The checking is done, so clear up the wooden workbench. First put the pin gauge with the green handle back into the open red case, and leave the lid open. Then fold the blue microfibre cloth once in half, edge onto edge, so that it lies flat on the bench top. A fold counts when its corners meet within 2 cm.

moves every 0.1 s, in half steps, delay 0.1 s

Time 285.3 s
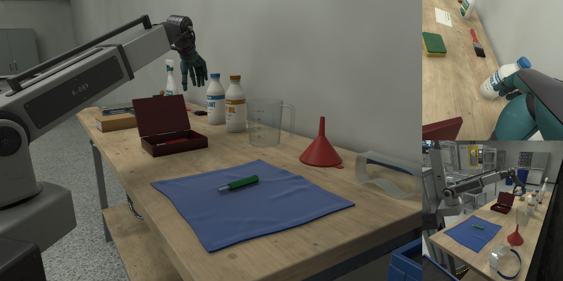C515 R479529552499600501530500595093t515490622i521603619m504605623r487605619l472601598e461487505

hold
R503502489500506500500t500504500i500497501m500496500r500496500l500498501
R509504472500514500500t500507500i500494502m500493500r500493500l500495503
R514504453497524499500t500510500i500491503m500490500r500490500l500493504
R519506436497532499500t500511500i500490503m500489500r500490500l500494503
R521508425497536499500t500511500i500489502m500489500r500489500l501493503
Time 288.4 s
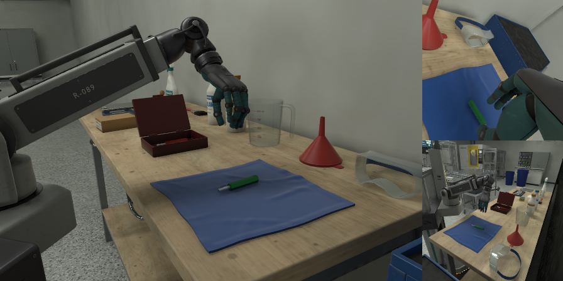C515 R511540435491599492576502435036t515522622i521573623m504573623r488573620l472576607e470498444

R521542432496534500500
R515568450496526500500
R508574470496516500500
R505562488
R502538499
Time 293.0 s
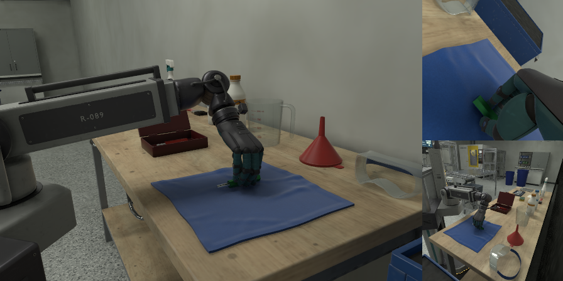C515 R517569424494600495561500421012t517534622i521563623m504560623r488557619l472557607e477521437

R499454503e500454500
R501446502e502446499
R500440500e502442499
R498444501e500446500
R499450503e500452500
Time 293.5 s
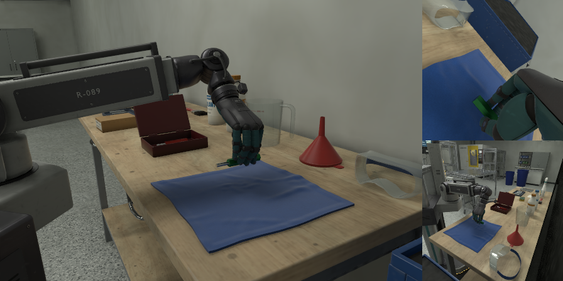C515 R517555424494600495561500421012t517534622i521563623m504560623r488557619l472557607e477507437

R501460502e503460501
R501462502e502460499
R499458503e500456500
R499452503e500452500
R499456503e500456500
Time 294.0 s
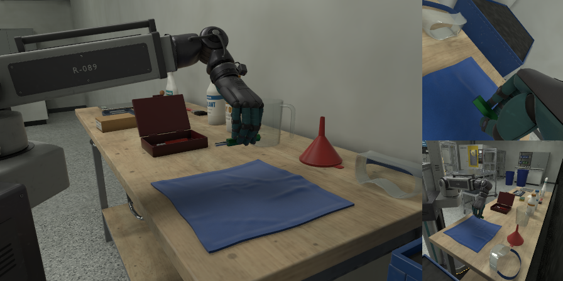C515 R517543424494600495561500421012t517534622i521563623m504560623r488557619l472557607e477495437

R501468502e502466499
R501484502
hold
hold
hold
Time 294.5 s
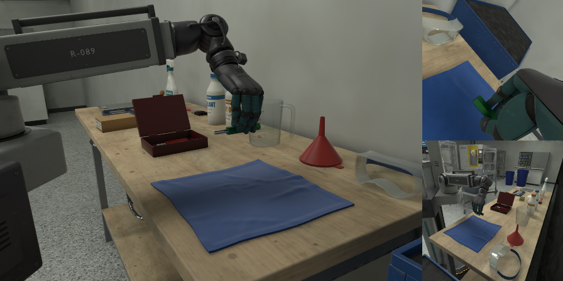C515 R517539424494600495561500421012t517534622i521563623m504560623r488557619l472557607e477491437

hold
R489500525500502500500
R477504548
R463508572500502500500
R454510589
R450510598500502500500
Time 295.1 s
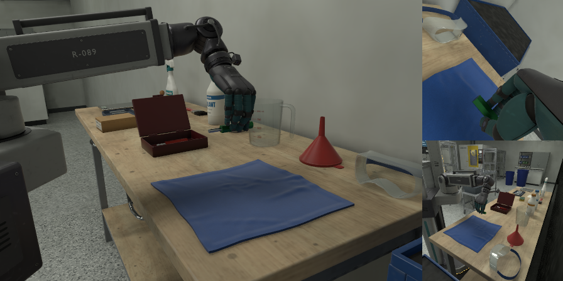C515 R513540433494600495560500420012t517534622i521563623m504560623r488557619l472557607e473492444

R450510601501504502500
R448512602
R451512602501502502500
R451510602501502502500
R451510602501504502500
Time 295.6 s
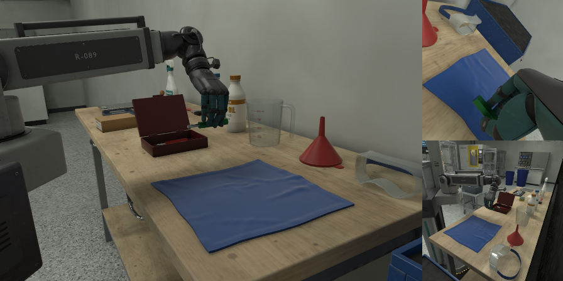C515 R498543461494600495558499419012t517534622i521563623m504560623r488557619l472557607e462494470

R448512602
R448512602503502501500
R450512601503502501500
R451512602501502502500
R451512602501504502500
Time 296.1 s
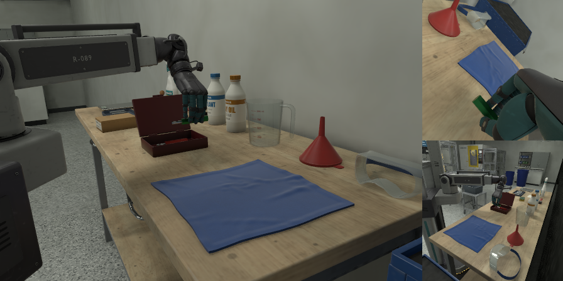C515 R485546485494600495557499418012t517534622i521563623m504560623r488557619l472557607e454496488

R450518598
R459538581
R472556563501502502500
R484556537
R495546515
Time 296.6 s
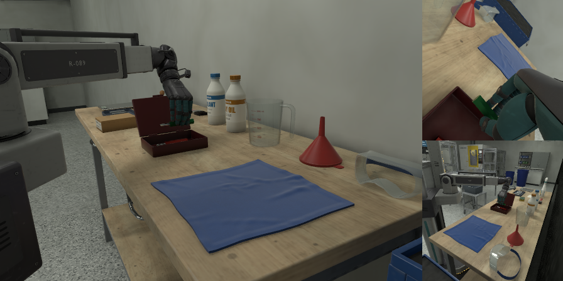C515 R474554507494600495555499416012t517534622i521563623m504560623r488557619l472557607e446503509

R499526503
R501508502
hold
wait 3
R502500499
hold
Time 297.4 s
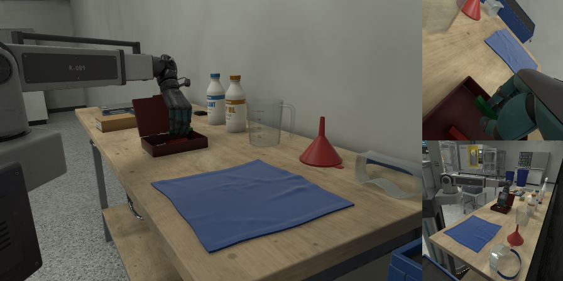C515 R473560509494600496554500416012t517534622i521563623m504560623r488557619l472557607e446508510

R503500501
hold
hold
R500514500
R499528498
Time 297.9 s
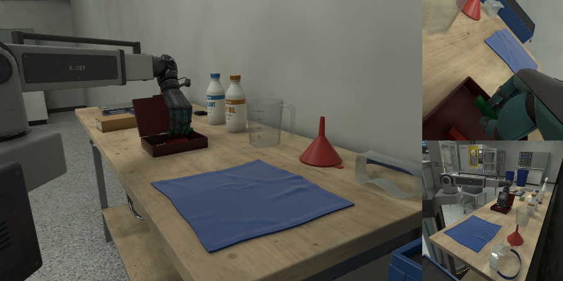C515 R473561509494600496554500416012t517534622i521563623m504560623r488557619l472557607e446509510

R499538498
R499540498
R500534500
R501524502
R501512502
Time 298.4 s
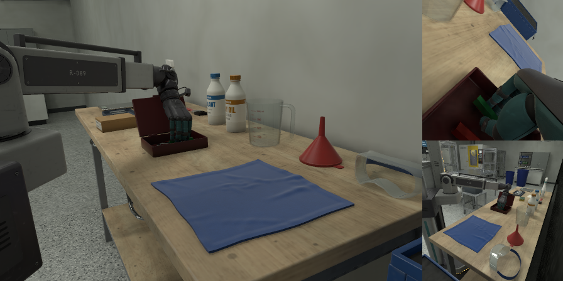C515 R473570508494600496554500416012t517534622i521563623m504560623r488557619l472557607e446517510

R500504500
hold
hold
R503500501500502500500t501519492i499489497m500493497r500498499
R503498501t500506498i500496499m500498499r500499500
R501496502t500499500i500501500m500501500r500501500
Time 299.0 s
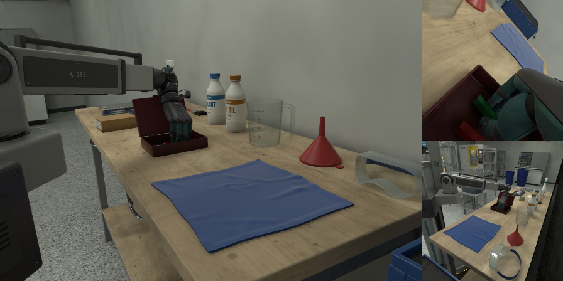C515 R473571508494600496554500416012t517534622i521563623m504560623r488557619l472557607e446517510

R500496500l500501500
R500496500i500501500m500501500r500501500l500502500
R501490502t500500499i500501500m500501500r500501500
R501472502t500498500i500503500m500503500r500503500l500504500
R502450499t499494500i500505500m500506500r500507500l500507500
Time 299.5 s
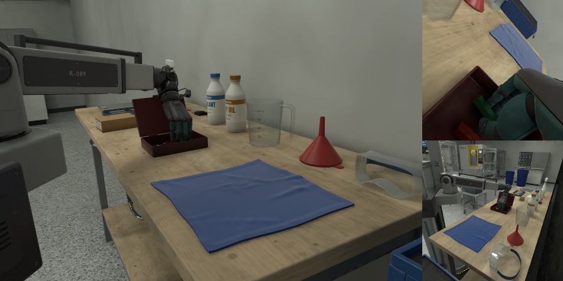C515 R473569508494600496553500416017t517532622i521565623m504562624r488559620l472558608e446514510

R509428492t499495500i500504500m500505499r500508500l500507500
R522420483t499498500i500501500l501505500
R550442462499502498500t499500500i500499500r500503500l500506500
R573470442498504497500i500498500l500504500
R584486433497504495500
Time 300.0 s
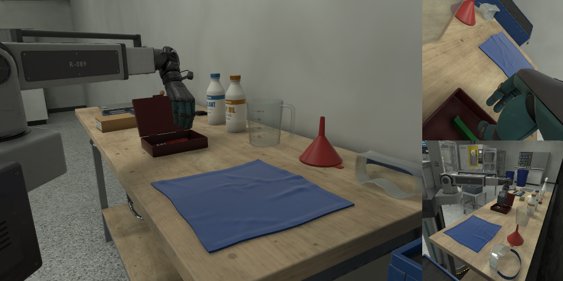C515 R480553502494600496553499415025t516527622i521568623m504567623r488567620l473568608e453502503

R587492431497504495500
R587496431498504492500
R587496431498504492500
R587496431496504493500
R587496431497504495500
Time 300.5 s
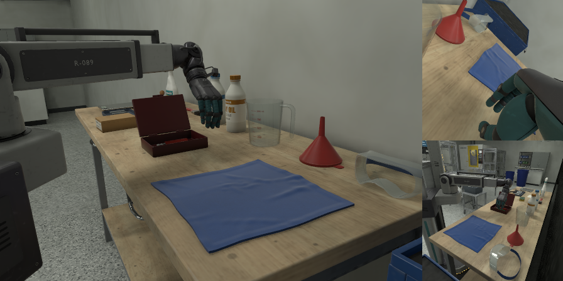C515 R500551486498600495550496413025t516527622i521567623m504567623r488567620l472569608e467501492

R587496431499504494500
R585498432498504492500
R578512439496504493500
R567528448497504495500
R542540469
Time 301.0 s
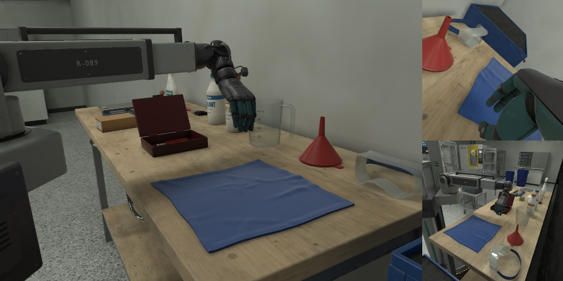C515 R523551468503600493546492412025t516528622i521567623m504567623r488567620l472569608e485502479

R518540487
R503526498
hold
hold
hold
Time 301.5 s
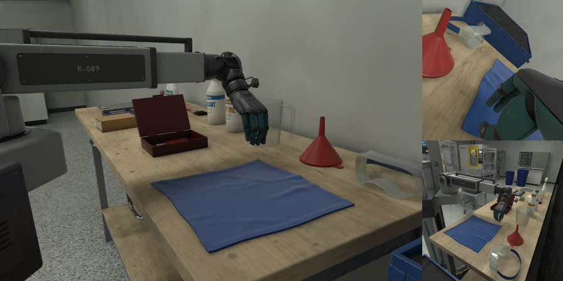C515 R528558463504600492545491411025t516528622i521567623m504567623r488567620l472569608e490508475

hold
hold
R499502503
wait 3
R500518500
R501538497
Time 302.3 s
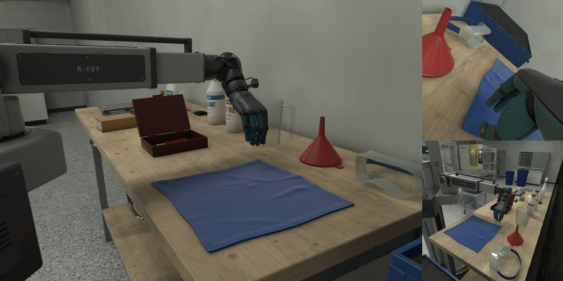C515 R528558463504600492545491411025t516528622i521567623m504567623r488567620l472569608e490508476

R500554496
R500556496
R500548496
R500534500
R501518502
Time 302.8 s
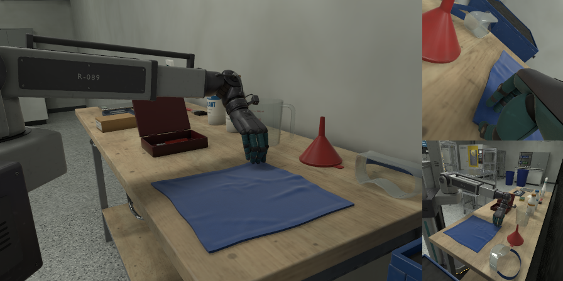C515 R528572462504600492545491411025t515528622i521567623m504567623r488567620l472569608e490520474

hold
hold
R502506499t500502500i500497500m500497500r500496500l500497500
R502506496t500503501i500495500m500496501r500494500l500496500
R504506495m500496500l500496500
R504506495t500504500i500495499m500495500r500494500l500494500
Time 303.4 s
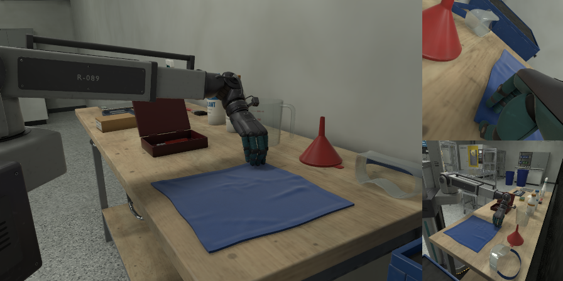C515 R528572461504600493545492411021t515529622i521564623m504565623r488563620l472566608e490520474

R504508495t500505500i500495499m500494500r500494500l500494500
R504508495t500506500r500494500l500494500
R504506495i500499500m500494500r500494500l500494499
R504506495t500506500m500494500r500494500l500494499
R504508495t500506500m500494500r500494500l500495499
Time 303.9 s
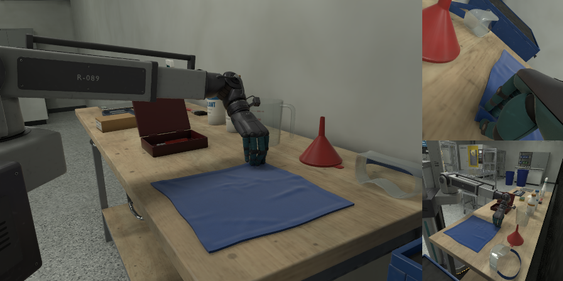C515 R529572460504600493545492411011t515532622i521559622m504557623r487554620l472557607e491520472

R504504495t500506499i500497499m500494499r500494500l500499500
R504492495t500506499i500496499m500493499
R505476493t500507499m500494499l501500500
R506460490i500502501
R507452489t500507499m501496499l500499500
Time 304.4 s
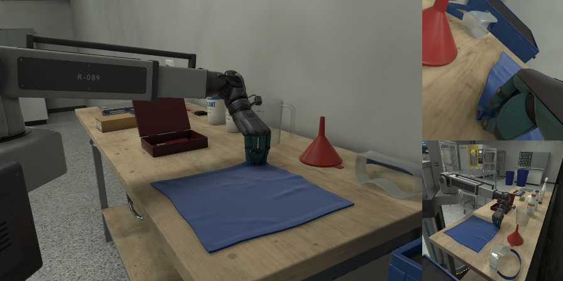C515 R530570458504600493545492411002t515536623i521556621m503551624r487548620l472555607e491518471

R506458490t500503499i500499500
R503470494i500496499l500499500
R501484497i500495499l500496499
Ri500496499l500496499
R501500502i500496499
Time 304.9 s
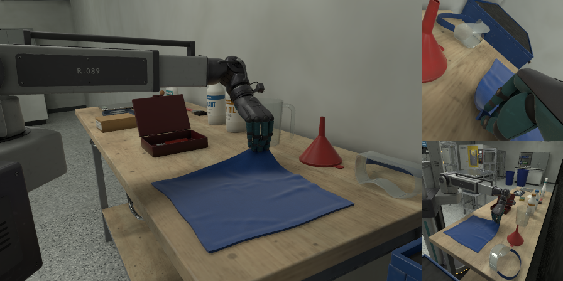C515 R531560456504600493545492411002t516537623i521556621m504551624r487547620l472552607e492510469

Ri500495499
hold
Ri500495499
Ri500495499
R502498499t502522491i499490496m501492496
R510486485506500503500t505538479i498482492m502487493
R520472467513500506500t507547468i497476487m502483490
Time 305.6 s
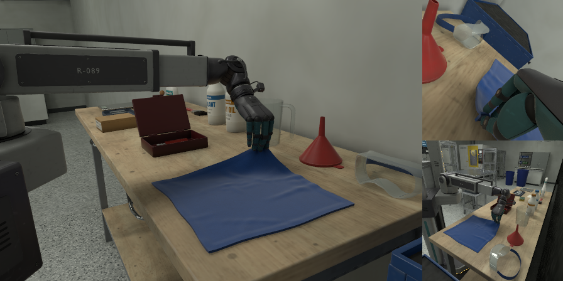C515 R532559455503600494546493411000t516538623i522553620m503550624r487547620l472550606e493509467

R532462447520500511500t507545468
R541458430526500513500m504485491
R549466416527500514500i498475487m503484491
R552478410526500513500
R554492409526500513500t507544469
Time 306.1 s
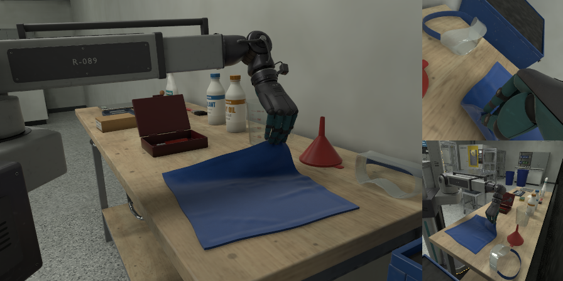C515 R543551436492598516545518413000t516539622i521553621m503549624r487547620l472550606e507496443

R551504408523500512500
R552508410520500511500t507545468
R551512413520500511500
R548522419522500510500
R541532428519500510500
